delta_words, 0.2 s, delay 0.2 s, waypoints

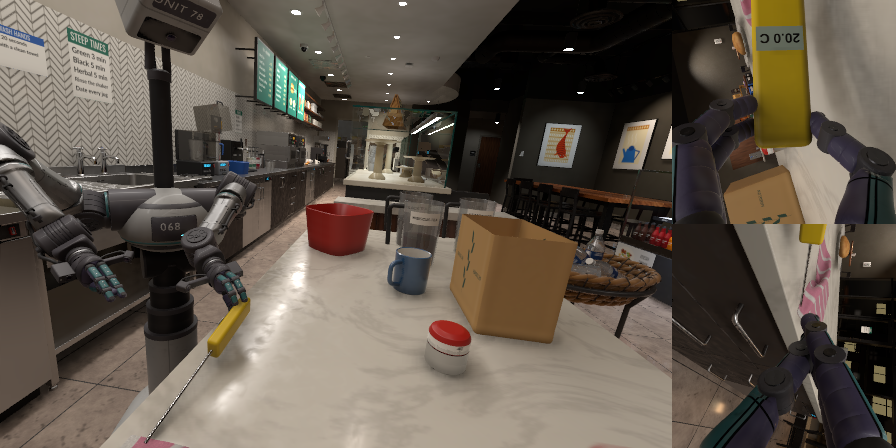R -325 244 435, 79 37 -49, 32 -93 -20, 0, tips 0 15 94, 8 15 104, -8 14 104. L -137 254 455, 64 32 -70, -6 93 37, 26, tips 0 18 95, 8 -20 96, -8 -19 96. Camera 1176, 2 22 97, 100 -8 0

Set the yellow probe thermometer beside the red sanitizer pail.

R down 29 tipaway 0t500509494i500491499m500495499 L right 0 tipaway 1 close 15t500470481i500527490m500521492
